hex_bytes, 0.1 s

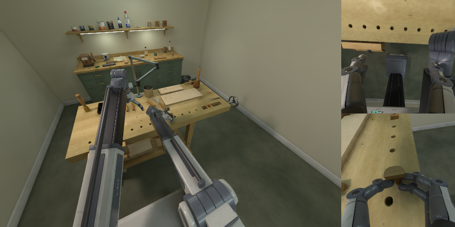R 13 740 733, 66 65 38, 42 10 -90, 9, tips 0 -16 130, 12 12 131, -12 7 130. L -256 500 545, 0 100 0, 92 0 39, 126, tips 0 75 145, 12 -74 147, -12 -74 147. Camera 771, 0 69 73, 100 0 0

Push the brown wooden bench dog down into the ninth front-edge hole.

8077FE80A7CC7B8835FFF800800800800800800800800800800800800800800800000800800800800800800800800800
